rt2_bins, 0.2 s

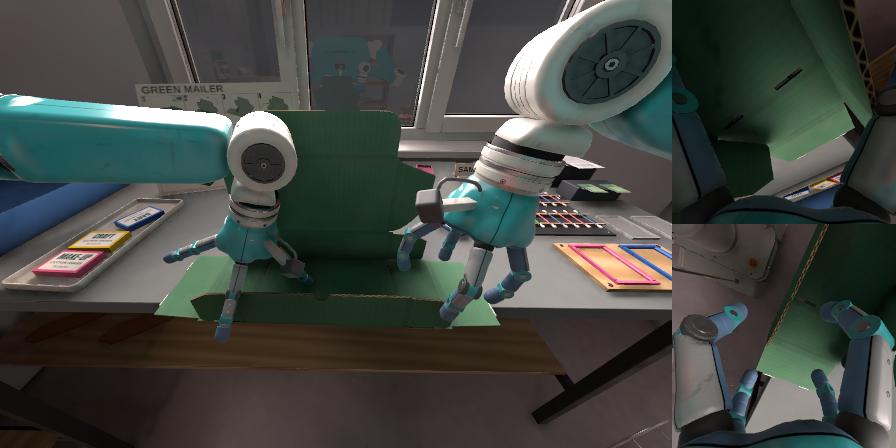R 352 -137 830, -4 16 -99, 93 -36 -10, 90, tips 0 -52 124, 51 0 123, 0 52 123, -51 0 123. L 409 149 766, -1 33 -94, -100 -7 -2, 126, tips 0 103 102, 103 0 102, 0 -103 102, -103 0 102. Base. Head 0 35. Camera 164 0 1043, 82 0 -57, 0 -100 0

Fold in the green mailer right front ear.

0 125 111 125 132 133 57 73 128 128 128 128 128 128 128 128 128 128 128 128 128 128 128 128 128 128 0 128 128 128 128 128 128 128 128 127 128 128 128 128 128 128 128 128
